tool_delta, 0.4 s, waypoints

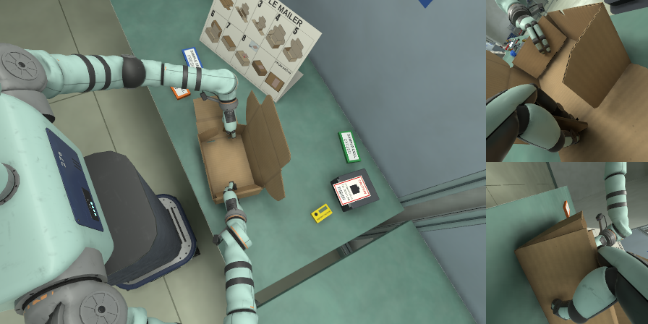R 88 938 206, 29 87 39, -36 -28 89, 26, tips 9 22 103, 18 63 106, 2 60 100. L 67 953 446, 8 100 2, -26 1 97, 0, tips 8 -30 104, 17 -39 104, 3 -43 105. Base. Camera 971, 12 94 33, 99 -12 0

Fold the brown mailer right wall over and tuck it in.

R497496497503497499485t500502500i500494499m501486494 L498500500499500500500t506486495i499508496m500507497 B500500500
